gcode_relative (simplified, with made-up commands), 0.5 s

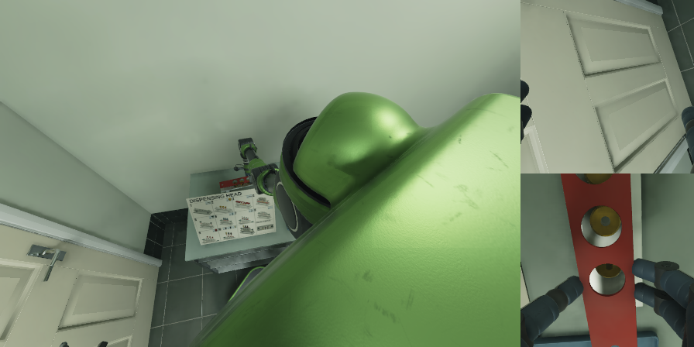R 495 -485 102, 3 1 -100, 79 -62 2, 40, tips 0 -29 145, 12 29 146, -12 29 146. L 427 421 197, 68 18 -71, -68 -18 -71, 126, tips 0 75 145, 12 -74 147, -12 -74 147. Base. Head -52 55. Camera 78 -58 1003, 35 -45 -82, -79 -61 0

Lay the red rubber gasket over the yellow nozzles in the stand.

T1 G91 G1 X2.8 Y-0.4 Z-3.9 A0.3 B-0.3 C0.0 S25.2
